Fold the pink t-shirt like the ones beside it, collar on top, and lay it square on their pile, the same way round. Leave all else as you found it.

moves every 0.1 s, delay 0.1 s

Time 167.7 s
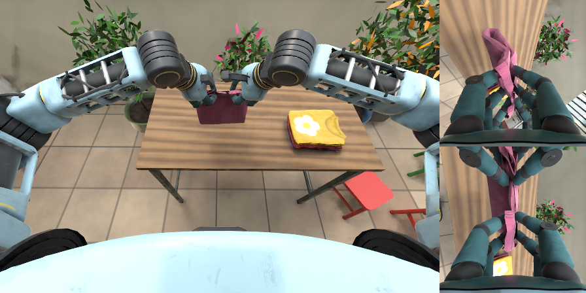C561 R516592347470581551500447585002t518492633i519510632m481509631r481490633e603558291 L492592347529581551500447585002t518504631i519486633m481489633r481507632e406564294 E500560

hold
hold
hold
hold
hold
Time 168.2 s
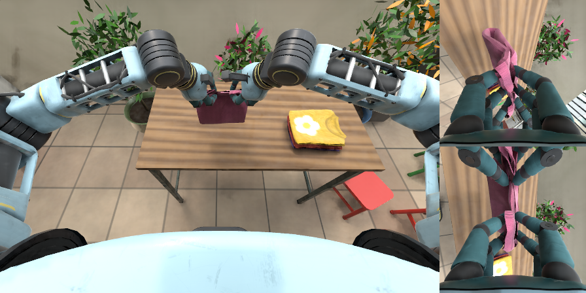C561 R516591347470581551500447585002t518492633i519510632m481509631r481490633e603558291 L493591347529581551500447585002t518504631i519486633m481489633r481507632e406564294 E500560

hold
hold
hold
hold
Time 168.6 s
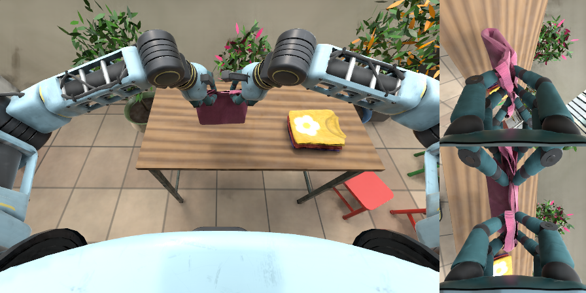C561 R516591347470581551500447585002t518492633i519510632m481509631r481490633e603558291 L493591347529581551500447585002t518504631i519486633m481489633r481507632e406564294 E500560

hold
hold
B500499500
B499495502
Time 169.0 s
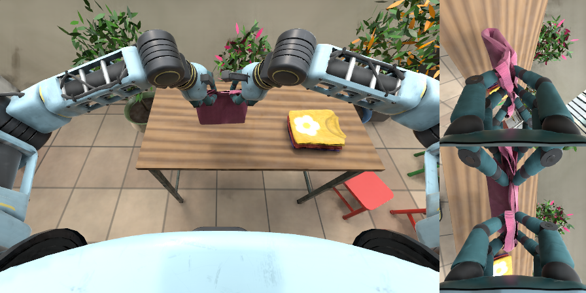C561 R516591347470581551500447585002t518492633i519510632m481509631r481490633e603558291 L493591347529581551500447585002t518504631i519486633m481489633r481507632e406564294 E500560

L500499499 B498489505
B497482509
B497475512
B496469515
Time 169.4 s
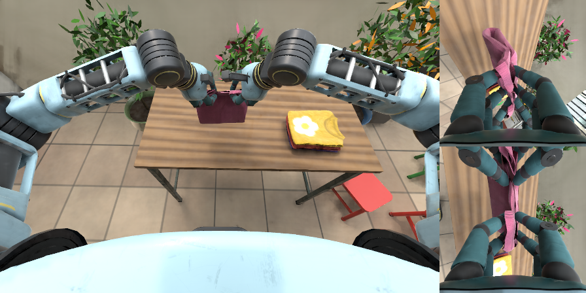C561 R516591347471581551500447585002t518492633i519510632m481509631r481490633e603558291 L493591347529581551500447585002t518504631i519486633m481489633r481507632e406564294 E500560

B495463518
B494457520
B494452523
B493447525
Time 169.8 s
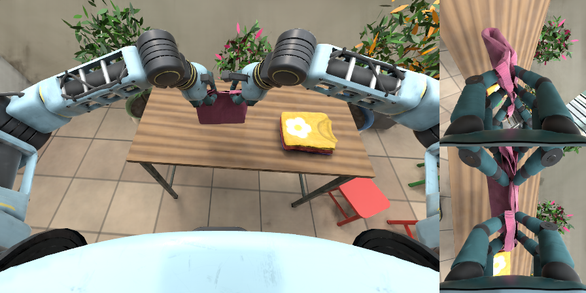C561 R516591347471581551500447585002t518492633i519510632m481509631r481490633e601558291 L493591347529581551500447585002t518504631i519486633m481489633r481507632e405564295 E500560

B493442527
B492438529
B492435531
B492432533
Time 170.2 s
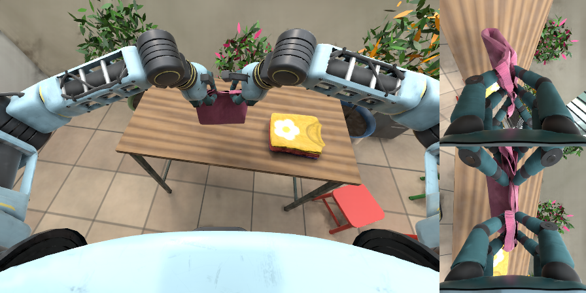C561 R516591347471581551500447585002t518492633i519510632m481509631r481490633e600558291 L493591347529581551500447585002t518504631i519486633m481489633r481507632e404564296 E500560

B492430533
R501500499 B491429534
B491428534
B491428535
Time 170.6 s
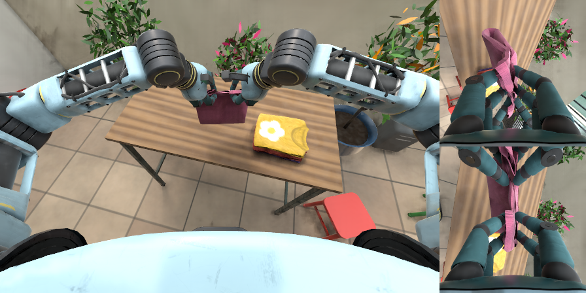C561 R516591347470581551500447585002t518492633i519510632m481509631r481490633e600558291 L493591347529581551500447585002t518504631i519486633m481489633r481507632e404564296 E500560

B492428534
B492429533
B492431533
B492434532
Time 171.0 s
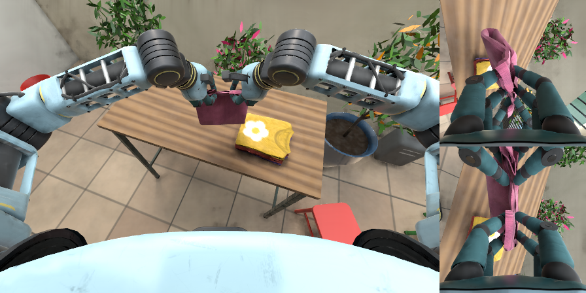C561 R516591347470581551500447585002t519492633i519510632m481509631r481490633e600558291 L493591347529581551500447585002t518504631i519486633m481489633r481507632e404564296 E500560

B492437530
B492440528
B493444527
B494449524
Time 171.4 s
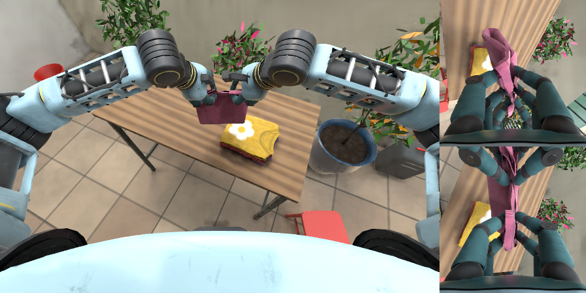C561 R516591347470581551500447585002t519492633i519510632m481509631r481490633e602558291 L493591347529581551500447585002t518504631i519486633m481489633r481507632e406564294 E500560

B494454522
B494460519
B495466516
B496472513
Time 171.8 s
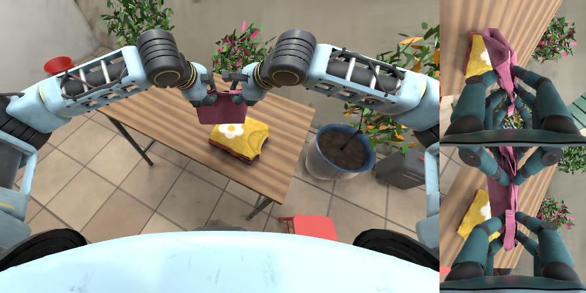C561 R516591347470581551500447585002t519492633i519510632m481509631r481490633e601558291 L492591347529581551500447585002t518504631i519486633m481489633r481507632e404564295 E500560

B497478511
B498485507
B499492504
hold
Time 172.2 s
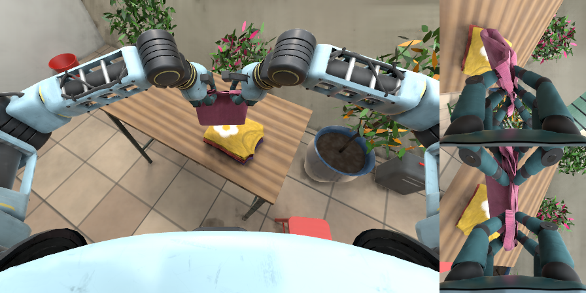C561 R516591347470581551500447585002t519492633i519510632m481509631r481490633e602558291 L492591347529581551500447585002t518504631i519486633m481489633r481507632e405564294 E500560

hold
hold
hold
L501499499499500500500
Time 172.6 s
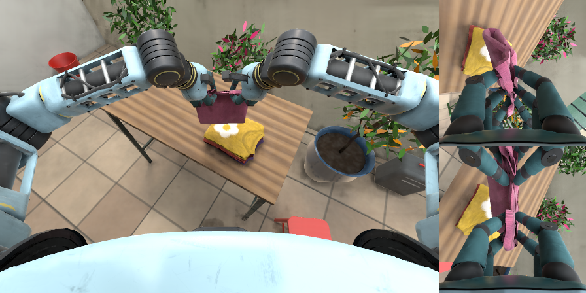C561 R516591347470581551500447585002t519492633i519510632m481509631r481490633e603558291 L493591347529581551500447585002t518504631i519486633m481489633r481507632e407564294 E500560

hold
hold
hold
hold
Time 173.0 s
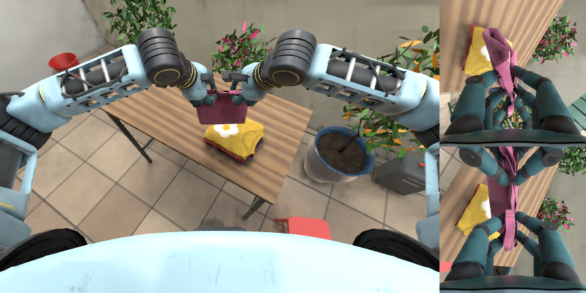C561 R516591347470581551500447585002t519492633i519510632m481509631r481490633e603558291 L493591347529582550500448585002t518504631i519486633m481489633r481507632e407564294 E500560

hold
hold
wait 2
R499500500500499500500 L500499499500499500500
R499500501500498500500 L500499500500497500500
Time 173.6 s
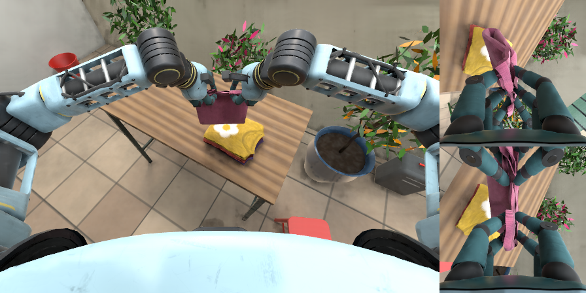C561 R516591347470581551500447585002t519492633i519510632m481509631r481490633e603558291 L493591347529581550500448585002t518504631i519486633m481489633r481507632e407564294 E500560

R499500503499495500500 L500500500500495500500
R499499505499493500500 L499500500500493500500
R499499508499490500500 L499500499500490500500
R499500510500488499500 L499500500500488500500
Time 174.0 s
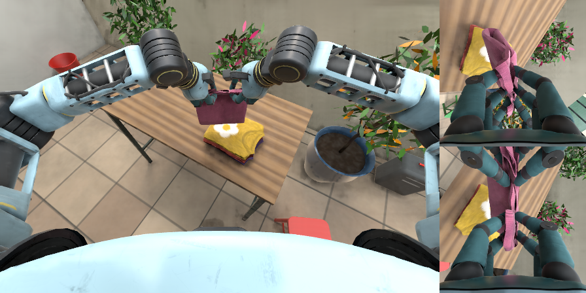C561 R516591349467581548495448585002t519492633i519510632m481509631r481490633e603558291 L492591348526582552495448585002t518504631i519486633m481489633r481507632e408564295 E500560

R499501512500487500500 L500501500499486499500
R499501513499486500500 L500502501499486499500
R498502513499485500500 L500502501499485500500
R497502513499485500500 L500502501499485500500
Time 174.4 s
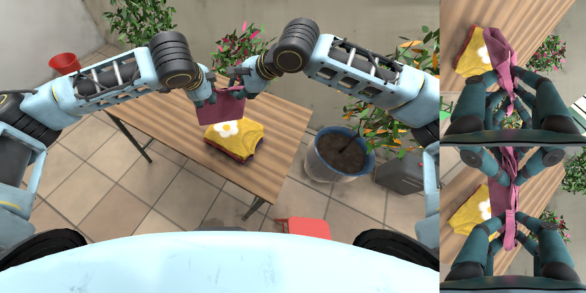C561 R515592352461582543483448584002t519492633i519510631m481509631r481490633e602558291 L492592348519582554482449584002t518504631i519486633m481489633r481507632e411564296 E500560

R496503513499485500500 L500503501499485500500
R496503513499485500500 L501503501499485500500
R495504513500485499500 L501504501499485500500
R495505513500485499500 L501504501499484499500
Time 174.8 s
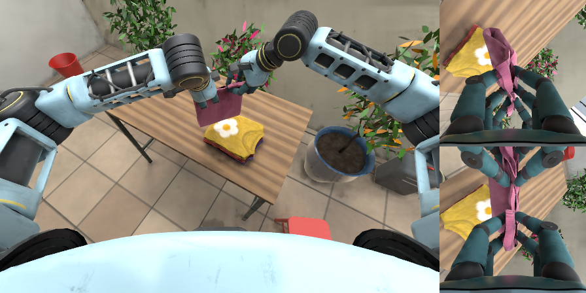C561 R513593358454583532466450580002t519492633i519510631m481509631r481490633e599559293 L492593349508583556466450579002t518504631i519486633m481489633r481507632e415564298 E500560

R495505512500484499500 L501505501500484499500
R495506512499485500500 L502506501500485499500
R495506512499485500500 L501506502500485500500
R494507512500485499500 L501507502499485500500
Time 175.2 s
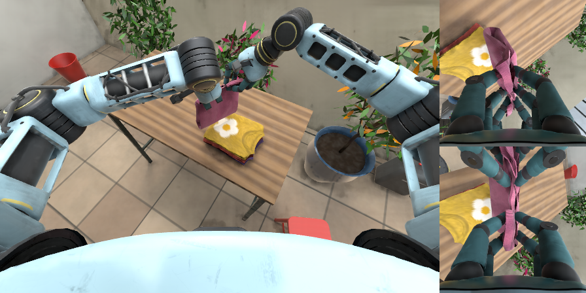C561 R512596362449583523452451573002t519492633i519510631m481509631r481490633e595560296 L492595350498583556451451572002t518504631i519486633m481489633r481507632e420565300 E500560

R493507512500485499500 L502507502499485499500
R493508512500485499500 L502508502499485499500
R492508513500485499500 L502508502500485499500
R493509512500485499500 L502508503500485499500
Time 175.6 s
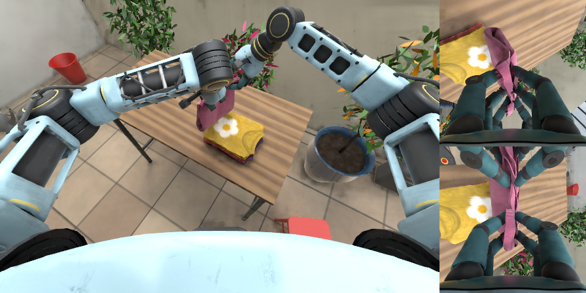C561 R509599367446584512439452563002t519492633i519510631m481509631r481490633e587561299 L493598351489584553439452563002t518504631i519486633m481489633r481507632e426566302 E500560

R493509511500486499500 L502509504500485499500
R494508510500487499500 L502509503499486499500
R494507508500488499500i500465478 L502508502500488499500
R495506506500490499500 L501506502500490499500
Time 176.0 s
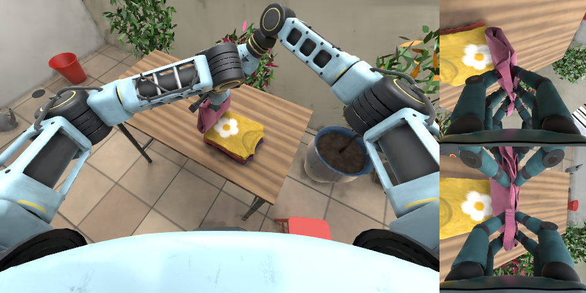C561 R507602371446584502429453552002t520492633i519510631m481509631r481490633e577561303 L493601352481584550428453551002t518504631i519486633m481489633r481507632e432568302 E500560

R496505504501492499500 L501505501500492500500
R497504502501495499500 L501503500500494500500
hold
L500500499
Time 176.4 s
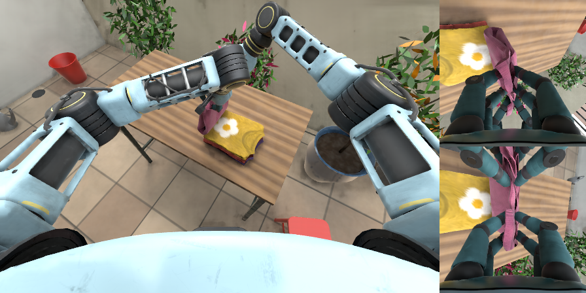C561 R506604373446584497424453545002t520492633i519510631m481509631r481490633e569560304 L494603353476585548424453545002t518504631i519486633m481489633r481507632e436569303 E500560

R500499499
hold
hold
R500499498
hold
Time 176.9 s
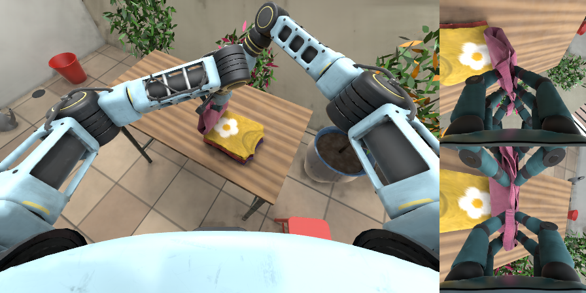C561 R506604373446584497424453545002t520492633i519510631m481509631r481490633e568560305 L494603353476584548423453544002t518504631i519486633m481489633r481507632e436569303 E500560

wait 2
R501501498 L501501498
R502503498500499499500 L502504498500500499500
R504506497 L503507497
R505508496 L504509496
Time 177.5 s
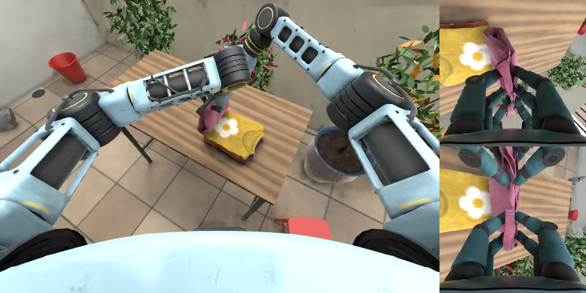C561 R506605373447585497424453545002t520492633i519510631m481509631r481490633e568560305 L494604353476585548423454544002t518504631i519486633m481489633r481507632e436569303 E500560

R508510495500499499500 L506511495499500499500
R509511494 L508513494499499498500
R512512492 L511513492
R514512491500500499500 L513513491
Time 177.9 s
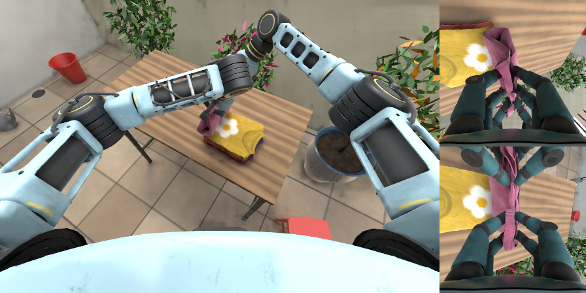C561 R509608372447585497423454544002t520492633i519510631m481509631r481490633e570562304 L497608352477585547423455544002t518504631i519486633m481489633r481507632e437571302 E500560

R517510489499500498500e517504495 L516511490499500499500
R518509488e518503495 L517510489
R519508488e520503493 L518509488
R519508488 L519508487500500499500
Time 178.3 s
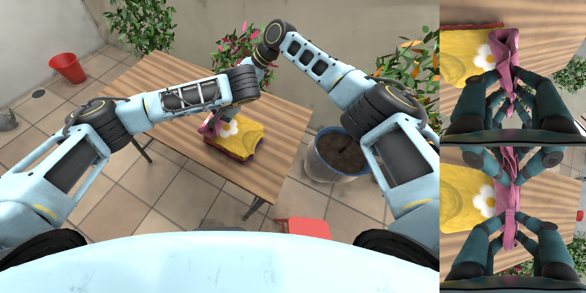C561 R514612369449586496422456545002t520492633i519510631m481509631r481490633e577564302 L502613348478586546422456545002t518504631i519486633m481489633r481507632e441573302 E500560

R519509488 L519509488
R518511488 L518510488
R517512489500499501500 L517512488501500500500
R515514489 L516513489501500501500
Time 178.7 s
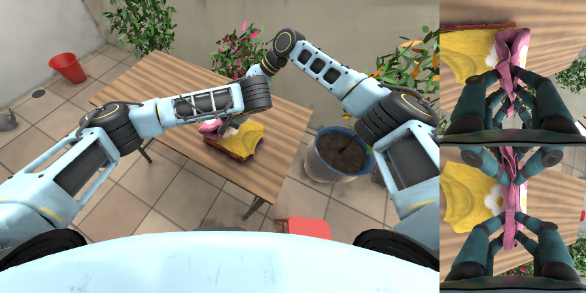C561 R521616365449586496422456545002t520492633i519510631m481509631r481490633e584567299 L509616345478586546422456545002t518504631i519486633m481489633r481507632e447575301 E500560

R514515490501500501500 L516514490
R515515490501500501500 L514515490
R514515490 L513516490501500501500
R513516491 L512516490
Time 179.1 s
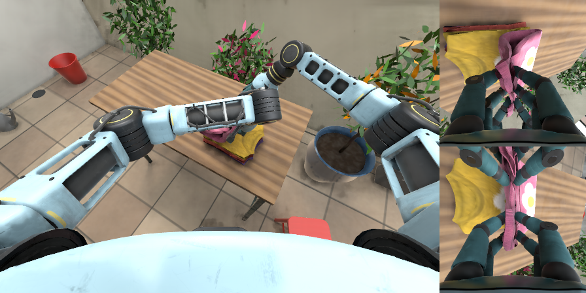C561 R526621362447585497423454544002t520492633i519510631m481509631r481490633e590570296 L514621342477585547423455544002t518504631i519486633m481489633r481507632e452577299 E500560

R512517492501500501500 L512517491501500501500
R511518492501500502500 L512518491501500501500
R510518493502500503500 L511519492501500502500
R510519493 L510519492502500503500
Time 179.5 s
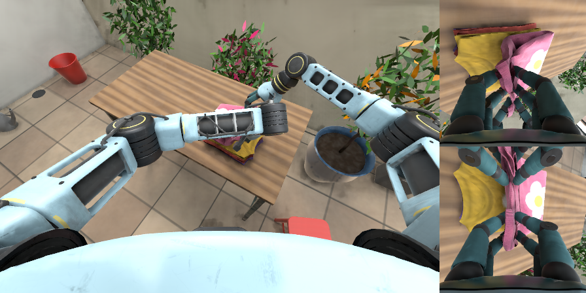C561 R531628359446584498424452544002t520492633i519510631m481509631r481490633e594573292 L519628339475584548423453544002t518504631i519486633m481489633r481507632e457579297 E500560

R510520493502499502500 L510519492502500503500
R509520493502499502500 L509519492502500502500
R509519493502500503500 L508519493502500502500
R507516494e504505494 L507517494
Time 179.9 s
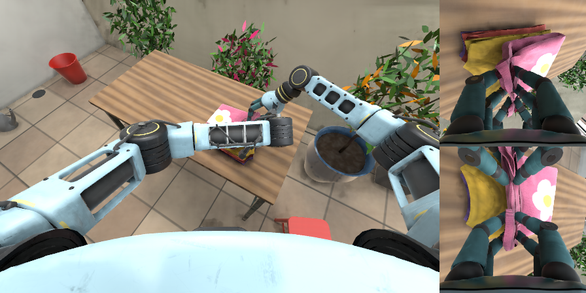C561 R534635357443582499425449542002t520492633i519510631m481509631r481490633e597576289 L523635337472582549425449543002t518504631i519486633m481489633r481507632e463581295 E500560

R506514495501500502500e503503496 L506515495501500502500
R505511496501500501500 L504512496501500501500
R504509497 L503509496501500501500
R502506498501500501500 L502506497
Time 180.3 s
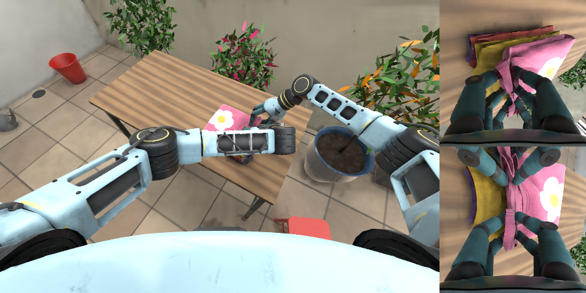C561 R536640356441581500427446542002t520492633i519510631m481509631r481490633e598578287 L525640336470581551426447542002t518504631i519486633m481489633r481507632e467583292 E500560

R501504498 L501504497
L500502498
hold
L499500499500500500500
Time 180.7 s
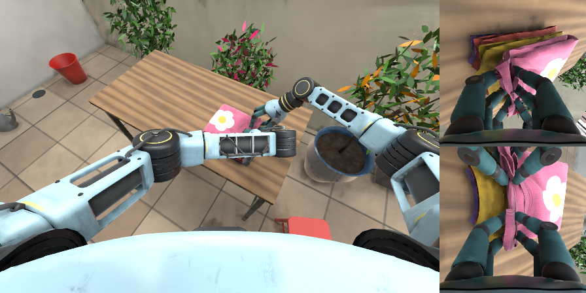C561 R537641356440580501428445542002t520492633i519510631m481509631r481490633e599579287 L526641335470581551427446542002t518504631i519486633m481489633r481507632e469583291 E500560

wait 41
R499498499500500499500 L499499499
R499497498t499522487i500471483m500473483r500530480 L499497499t501484490i500531482m500530481r500473483
R500494497499500498500t499503495i500492494m500493494r500509492 L499494498500501499500t501502497i500511493m500509492r500494494
R501492495t499485498i500513499m500513499r500487497 L500492497t501519500i500491498m500488498r500516499
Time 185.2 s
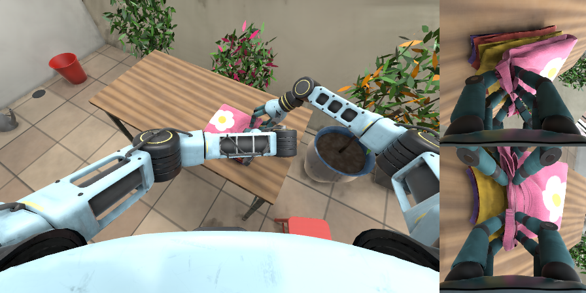C561 R537641356440580501427446542002t520492633i519510631m481509631r481490633e599578286 L526641335470581551427446542002t518504631i519486633m481489633r481507632e469583291 E500560

R502491494499500498500t499481498i500519500m500519500r500482498 L502491496499500498500t500523501i500485499m500483499r500521500
R504492493499500497500t499480499i500521501m500520501r500480500 L505491495498500497500t500522501i500482500m500481500r500522500
R506494492498500497500t500491500i500511501m500511501r500489501 L508494494498500497500t500510500i500490500m500489500r500512500
R509496493498500496500t500498500i500504500m500504500r500496500 L510496493498500497500t500502500i500497500m500496500r500504500
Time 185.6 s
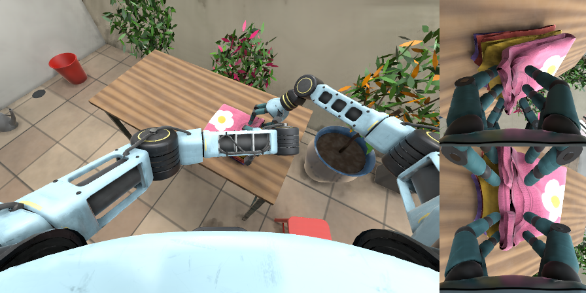C561 R538638354443582500426448543040t518471630i519527631m481527631r481473631e601577286 L527638334472582550426449543040t519529631i519473631m481473631r481527631e468582292 E500560

R510497493498500497500i500498500m500499500r500502500 L511498492498500497500t500498500m500501500
R511498493498500496500t500504500i500492499m500493499r500508499 L511499492498500496500m500501500r500499500
R511498492498500497500t500507498i500487497m500487497r500513497 L511499492498500496500
R511498493498499496500t500508498i500487497m500487497r500513497 L510498492498500496500
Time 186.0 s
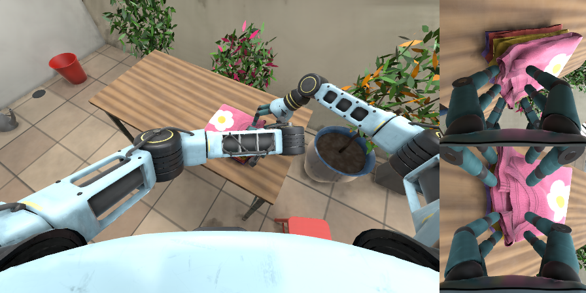C561 R542637352446584498424452544038t519472631i519526631m481527631r481473631e603576284 L530637332475584548424452544041t519528631i519471631m481472631r481529631e470582291 E500560

R511497493498499496500t500498501i500506501m500505501r500494501 L510497492498500496500e505495500
R510496493497500496500t500495502r500490502 L509497493498500496500e504493502
R509496493497500496500 L509496493498500496500e504492502
R508496493497500496500 L508496494498500496500e503493502
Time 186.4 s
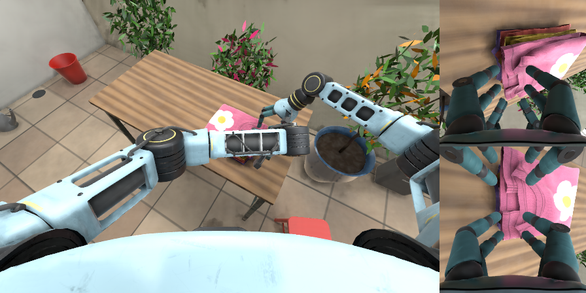C561 R546637350450586496422456545033t519474631i519523630m481524630r481476630e605574284 L534637330479586546422457545040t519528631i519472631m481472631r481529631e471581291 E500560

R507496494498500496500 L507495494498500496500e503494502
R506496495498500497500 L506496495e502493502
R505496496499500497500 L505496496499500497500
R503496497 L503497497499500498500
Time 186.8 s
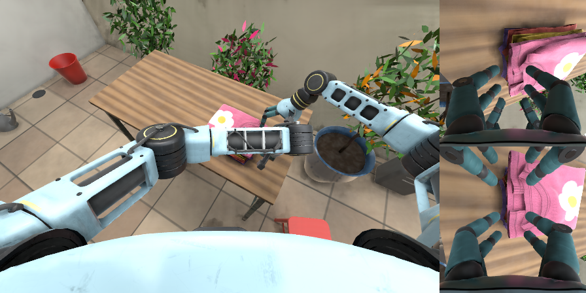C561 R549636348454588493420462546039t519472631i519528631m481528631r481472631e606573283 L538636328483588544420461546040t519528631i519472631m481472631r481529631e472579292 E500560

L501498497
R500499498 L500499498
hold
hold
R499499499
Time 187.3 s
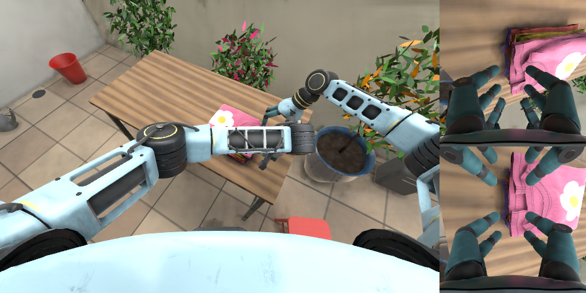C561 R550635347455589493420463546039t519472631i519528631m481528631r481472631e607572283 L539635327484589543420463547040t519528631i519472631m481472631r481529631e473578292 E500560

hold
hold
L498499499
hold
L498499499
hold
R499499499
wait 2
R500495498 L498495498499501499500
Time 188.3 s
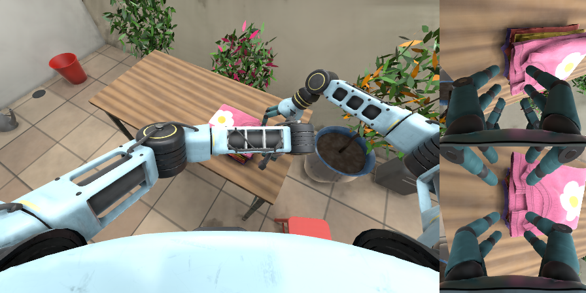C561 R550635347455589493420463546039t519472631i519528631m481528631r481472631e607572283 L538635327484589543420463547040t519528631i519472631m481472631r481529631e472578292 E500560

R502492497499501499500 L498490497
R504487496499502498500 L497482495498502497500
R506483495499503498500 L497477493497503496500
R509479494500504497500 L495471492495504496500
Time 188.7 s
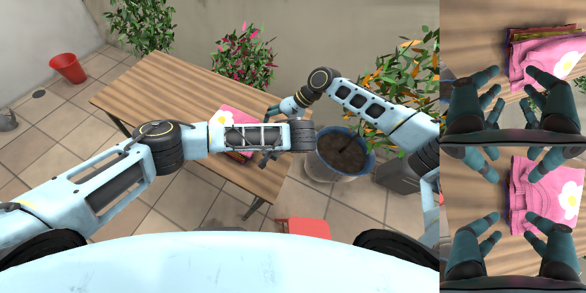C561 R551632347456589493420464548039t519472631i519528631m481528631r481472631e607571282 L538631326487590542420465549040t519528631i519472631m481472631r481529631e471578293 E500560

R510478494500504497500 L495470491494504496500
R508483495 L496478493496503497500
R503491496499502499500 L498488496
R500497498 L499496498
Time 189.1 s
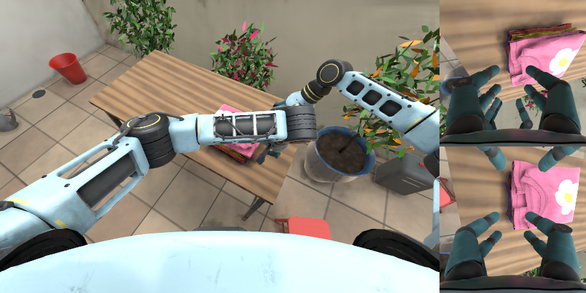C561 R554626345458591495421466551039t519472631i519528631m481528631r481472631e611568280 L537623324493592537421472554040t519528631i519472631m481472631r481529631e466576296 E500560

L499499499
hold
R500498498t500494500i500506500m500506500r500494500 L498498498t500506500i500494500m500494500r500506500
R505490495500501498500t500482500i500518500m500518500r500482500 L493488496498501499500t500518500i500482500m500482500r500518500
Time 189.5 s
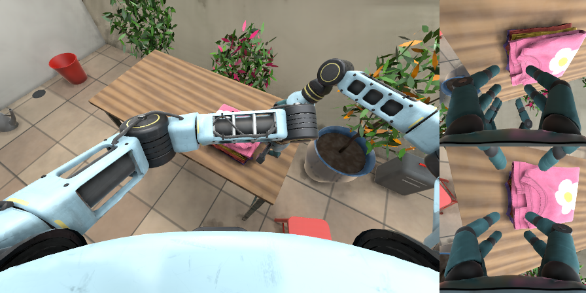C561 R554626345458591494421467552040t519472631i519528631m481528631r481472631e611568280 L537622324493592537421472554041t519528631i519471631m481472631r481529631e465576296 E500560

R511480492500503497500t500472500i500529500m500529500r500471500 L486477493497503498500t500529500i500471500m500471500r500529500
R514474488500506496500t500472501i500529501m500529501r500471501 L480471493496505498500t500531500i500470500m500470500r500530500
R515474485500508496500t500482500i500521500m500520500r500480500 L476470494496506500500i500478499m500478499r500522499e476487512
R515477482500508496500t500489499i500513499m500513499r500487499 L473473495496507501500i500488499r500512499e474477515
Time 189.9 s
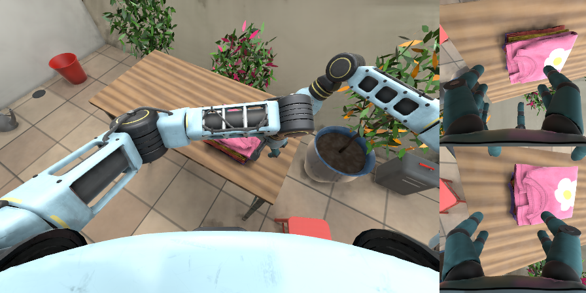C561 R558619343461592497423469556100t519441632i519557632m481557632r481443632e614565277 L533615322496594534422475558103t519561632i519442632m481442632r481558632e461575298 E500560

R515479480500508496500 L471476495497507502500e470470516
R515481479500509496500 L467480496497507502500m500498500e465467515
R515482477500509496500 L463483496496507502500e462473511
R516483475500509496500 L459486496496507502500
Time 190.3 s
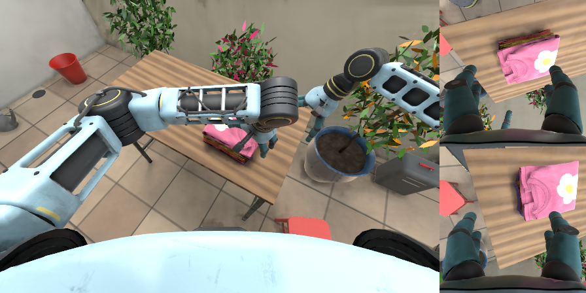C561 R564612336466594501428473563112t519434631i519566631m481566631r481434631e620561270 L523607320497595532428476565112t519566631i519434631m481434631r481566631e450567303 E500560

R516485473499509495500 L456489497496507502500e457487502
R516488471499509495500 L454492497496507502500e454483500
R516490470499509496500 L452494498496507502500
R517492469500509496500 L449497497496507502500
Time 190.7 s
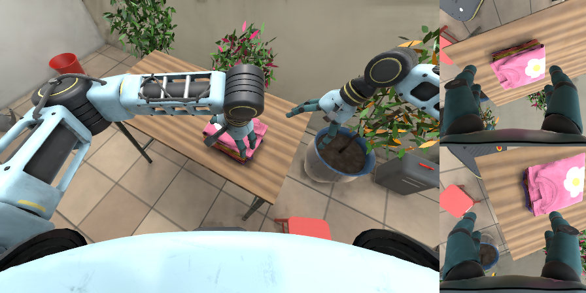C561 R570608327471596505434476571112t519434631i519566631m481566631r481434631e625556260 L508604320499596528435478572112t519566631i519434631m481434631r481566631e436561305 E500560

R517492468500509496500 L447498498496507502500
R517493467500509496500 L445500499496507502500
R516494467499508496500 L445501501496507502500
R516495468499508496500 L446501502496506502500
